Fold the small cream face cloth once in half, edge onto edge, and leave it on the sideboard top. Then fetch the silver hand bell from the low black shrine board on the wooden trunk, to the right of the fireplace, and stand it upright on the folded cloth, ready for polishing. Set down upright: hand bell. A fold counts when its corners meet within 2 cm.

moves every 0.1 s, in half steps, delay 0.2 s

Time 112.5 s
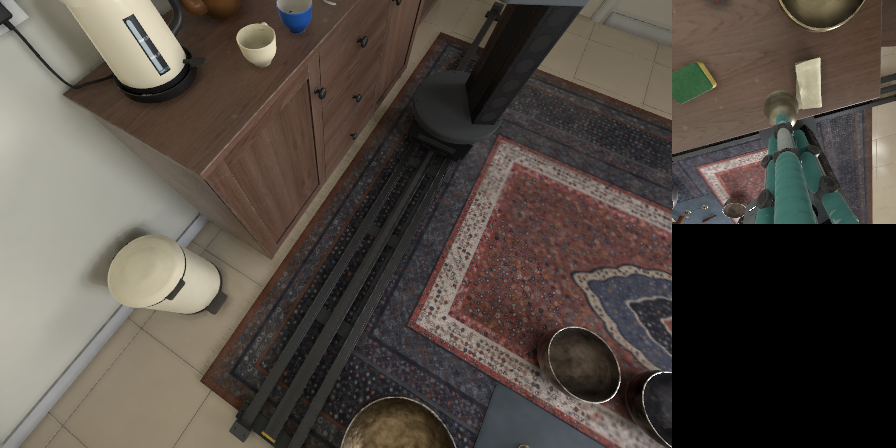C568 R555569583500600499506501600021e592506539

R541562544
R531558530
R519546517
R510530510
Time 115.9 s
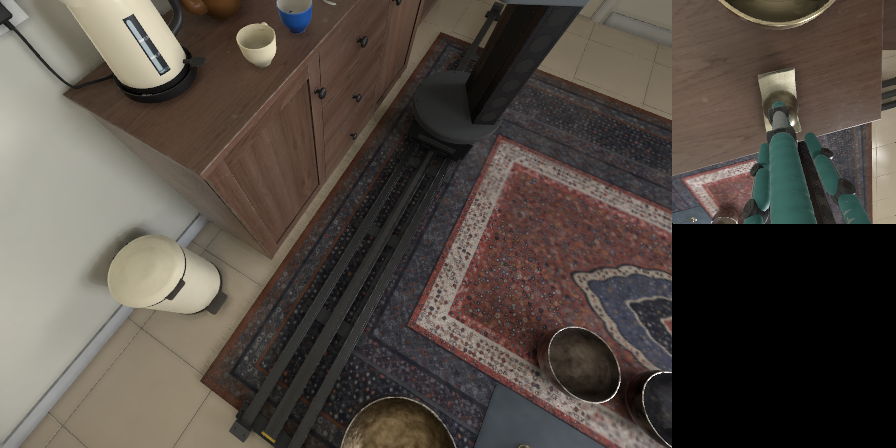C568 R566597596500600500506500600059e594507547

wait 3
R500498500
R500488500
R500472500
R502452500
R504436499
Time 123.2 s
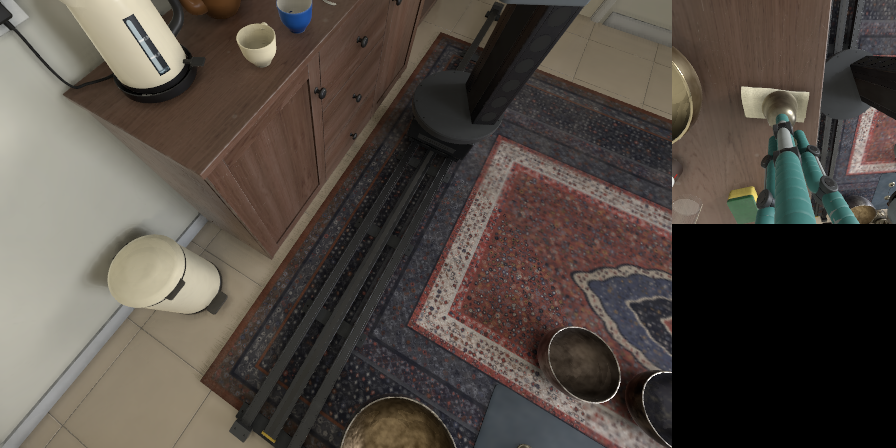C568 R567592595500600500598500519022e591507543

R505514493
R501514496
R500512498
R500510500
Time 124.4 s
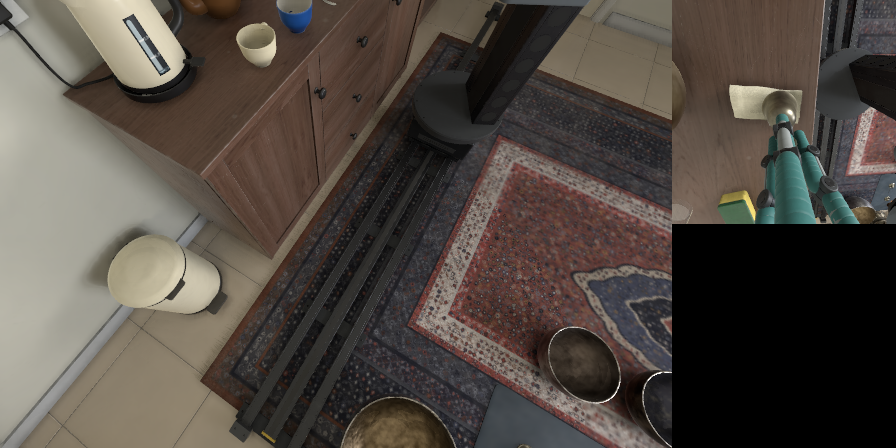C568 R570596592500600500598500519022e592507540

hold
hold
hold
hold
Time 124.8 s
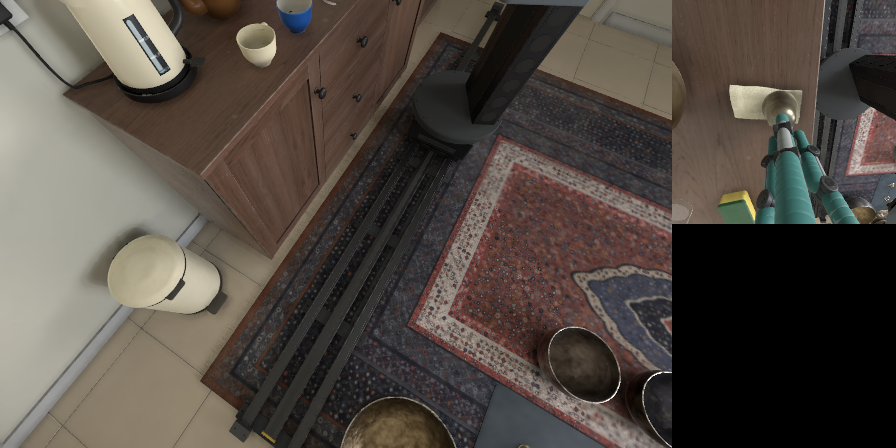C568 R570596592500600500598500519022e592507540

R500502500
R500504500
hold
hold
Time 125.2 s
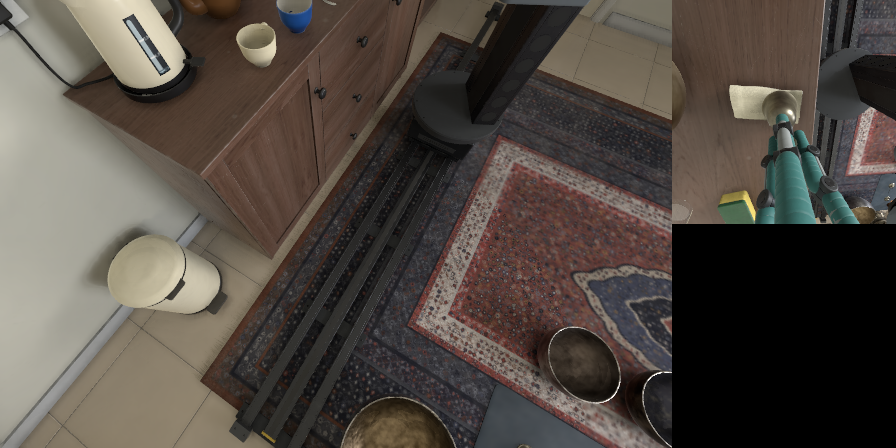C568 R570596593500600500598500519022e592507540

R500500498
hold
hold
R500500500
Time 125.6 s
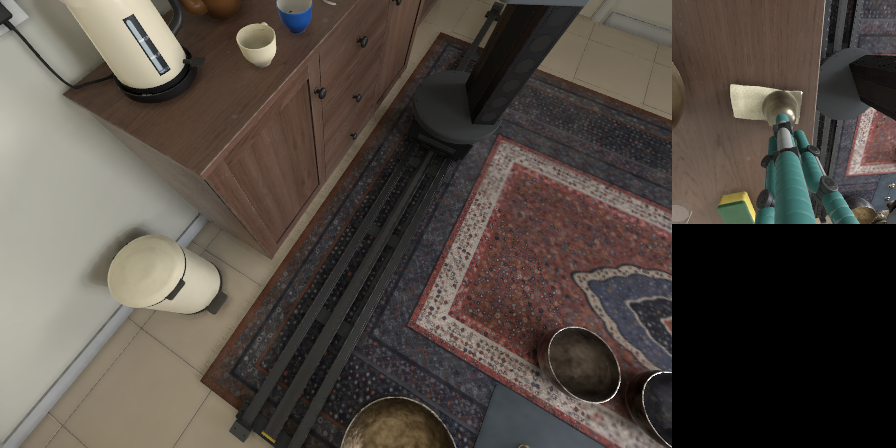C568 R570597592500600500598500519022e592507540

R500502500500500500540
R500502500500500500540
R500500500500500500540
R500500500500500500540
R500500500500500500540
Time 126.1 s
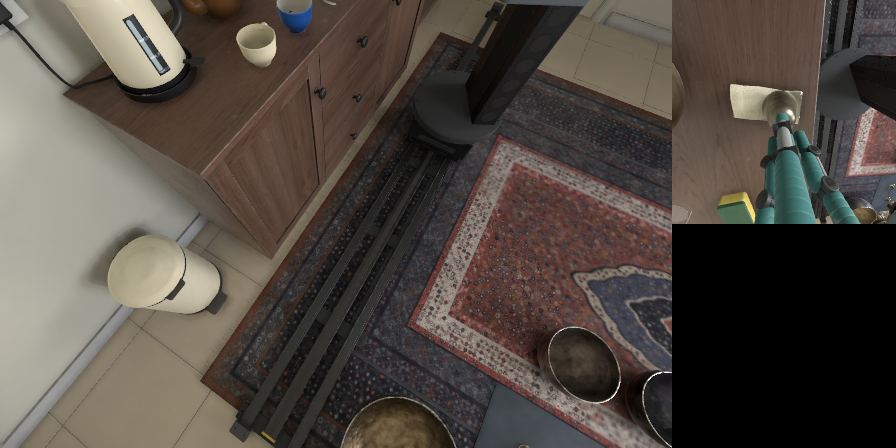C568 R570597592500600500598500519027e592507540

R500500500500500500540
R500500500500500500539
hold
hold
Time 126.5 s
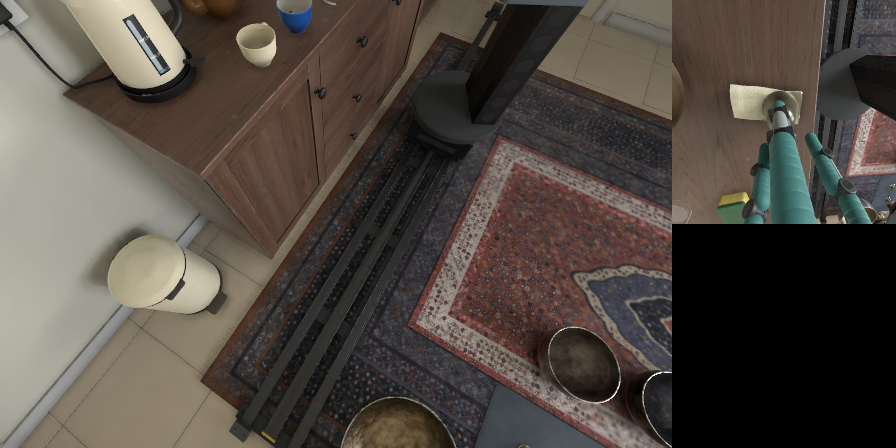C568 R570597592500600500598500519060e592507540

hold
hold
hold
hold
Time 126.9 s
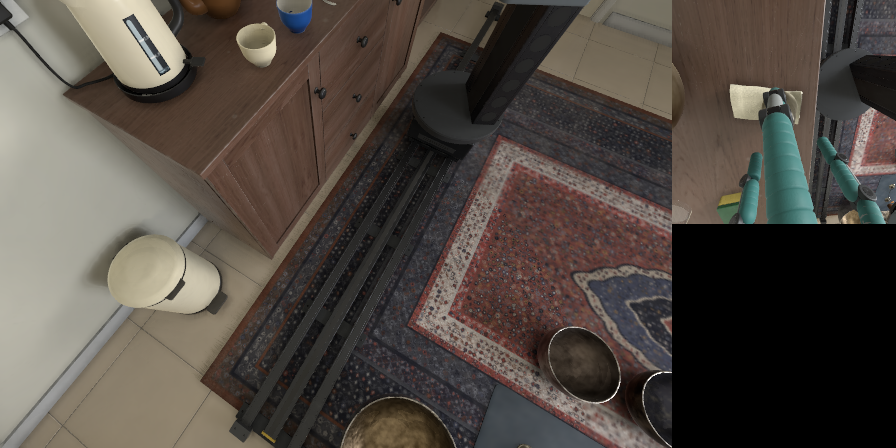C568 R570597592500600500598500519090e592507540

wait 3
R500498500
R500488500
R500474500
R500456500
R498440498
R492428486
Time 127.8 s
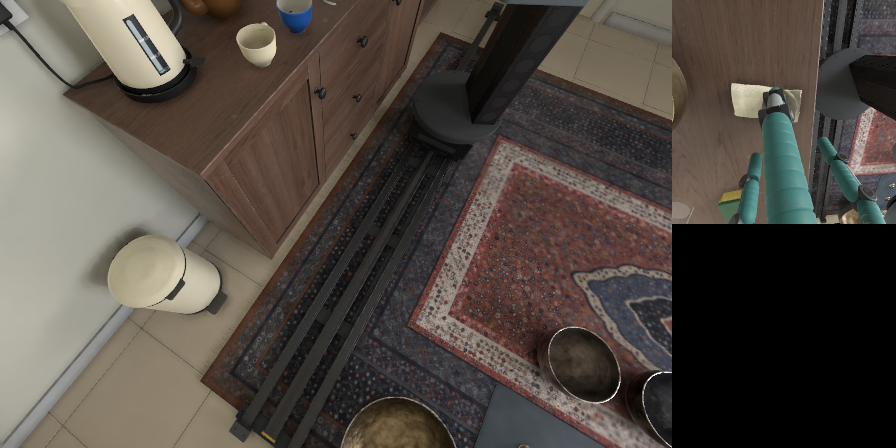C568 R570594592500600500598500519090e592507539

R487422471
R476434449
R467452431
R467468433
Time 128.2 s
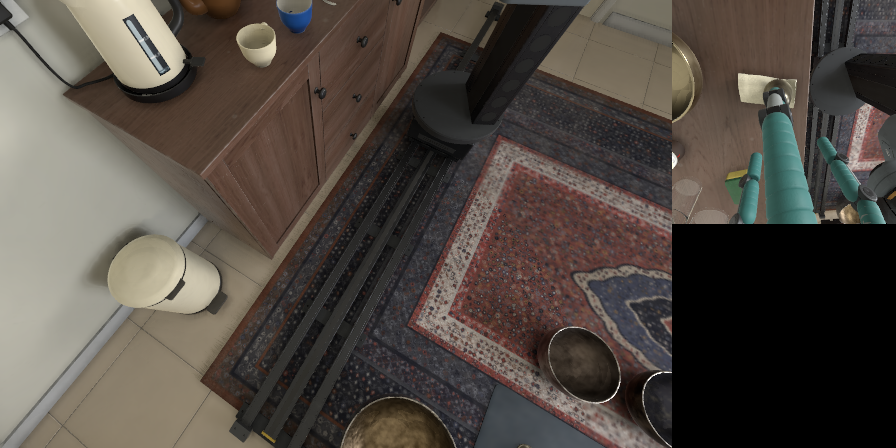C568 R568579589500600501598500519090e594506536

R471478444
R478486460
R486490473
R492494486
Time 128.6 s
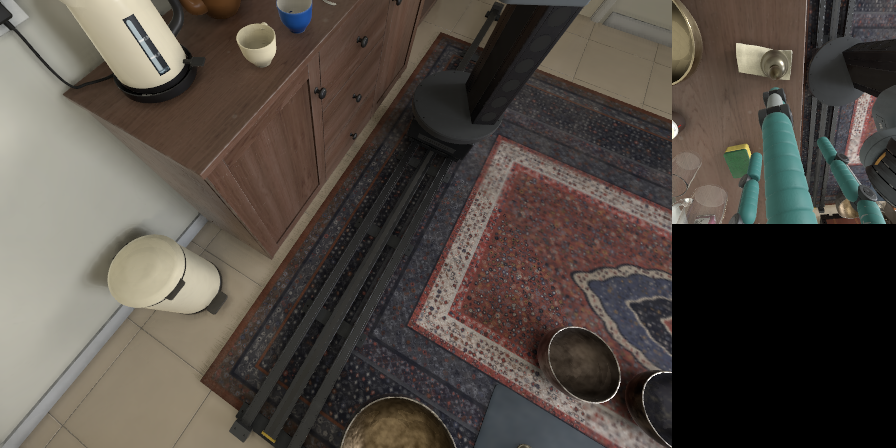C568 R562571576500600501598500519090e595506527

hold
hold
hold
hold
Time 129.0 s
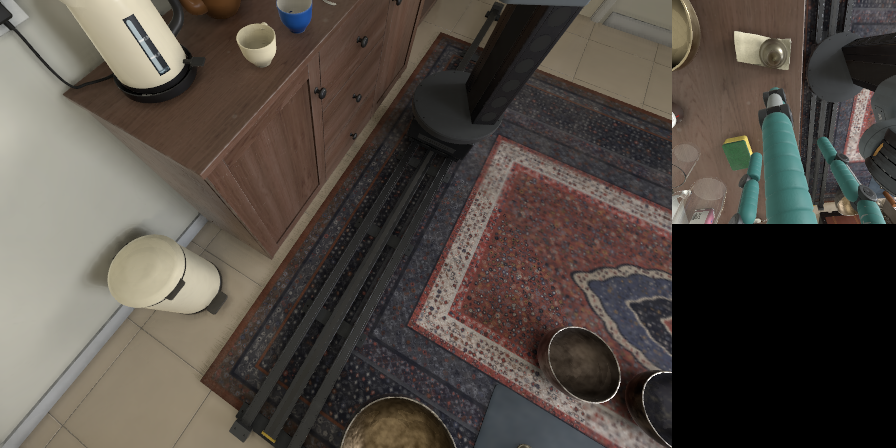C568 R560569572500600501598500519090e595506526

hold
hold
hold
hold
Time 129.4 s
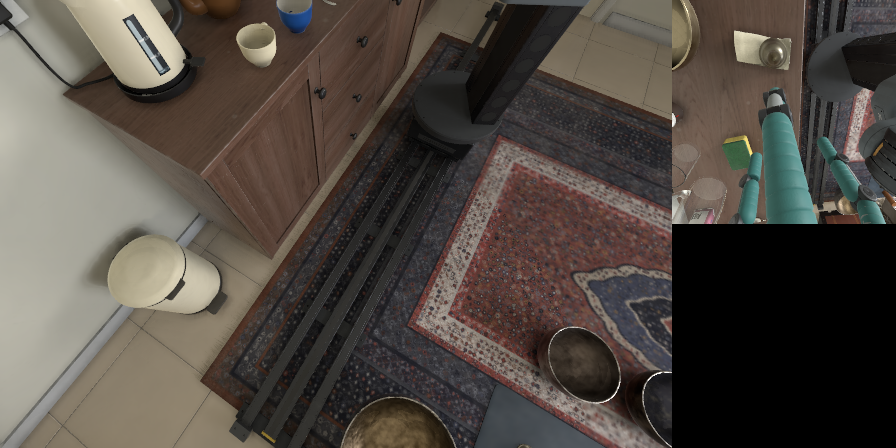C568 R560569572500600500598500519090e595506526

hold
hold
hold
hold
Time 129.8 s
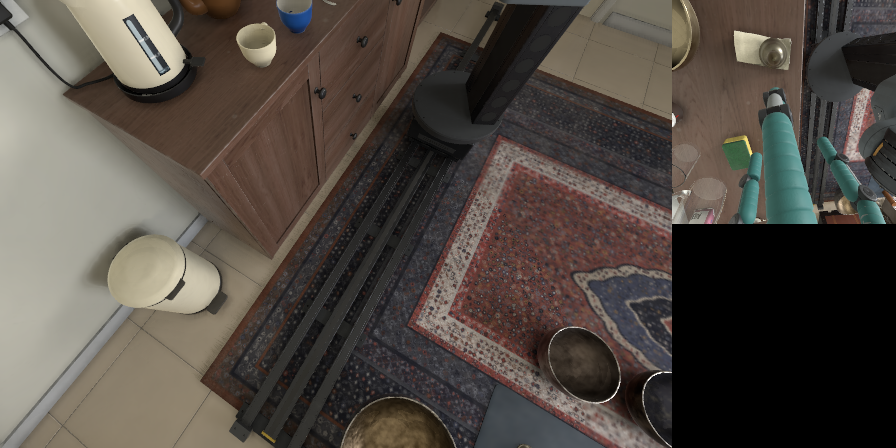C568 R560569572500600500598500519090e595506526

done
